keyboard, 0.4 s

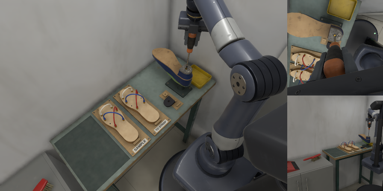R 153 550 617, 0 100 1, 97 0 -23, 29. Base. Camera 884, -6 83 55, 100 7 0

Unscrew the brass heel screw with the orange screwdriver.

> d1 e23 x29
